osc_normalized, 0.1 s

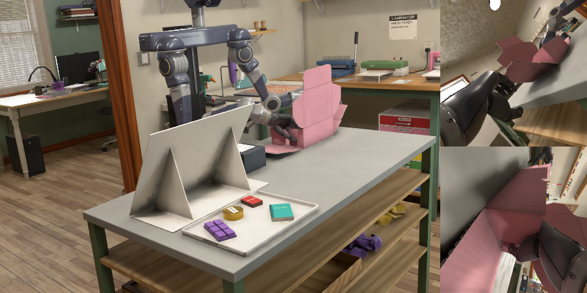R 547 3 884, 77 3 -63, -4 100 0, 0, tips 13 39 124, 20 51 125, 3 51 124, -14 50 122, -28 50 109. L 461 411 886, 59 -51 -63, -32 56 -76, 40, tips 15 -19 124, 21 -74 126, 4 -75 125, -13 -76 122, -28 -77 109. Base. Camera 1661 -1440 1385, -71 65 -27, 69 72 -9

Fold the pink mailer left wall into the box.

[0.000, 0.000, 0.000, 0.000, 0.000, 0.000, 1.00, 0.000, 0.000, 0.000, 0.000, 0.000, 0.000, 0.000, 0.000, 0.000, 0.000, 0.000, 0.000, 0.000, 0.000, 0.000, 0.020, -0.052, 0.027, 0.001, 0.003, -0.049, 0.16, 0.000, 0.000, 0.000, 0.000, 0.000, 0.000, 0.000, 0.000, 0.000, 0.000, 0.000, 0.000, 0.000, 0.000, 0.000, 0.000, 0.000, 0.000]
